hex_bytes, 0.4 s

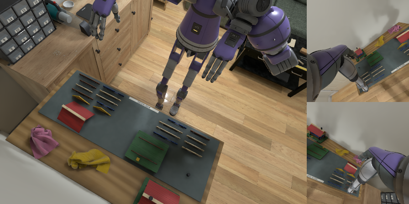R -119 491 572, 0 100 0, -50 0 -86, 96, tips 15 -12 123, 21 106 124, 4 106 125, -13 107 122. L 268 492 422, 0 100 0, 51 0 86, 96, tips 15 12 123, 21 -106 124, 4 -106 125, -13 -107 122. Base. Camera 970, 9 88 46, 99 -11 0

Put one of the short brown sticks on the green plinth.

800800800800800800000800800800800800800800800800800800800800800800800800800000800800800800800800800800800800800800D7495F85E
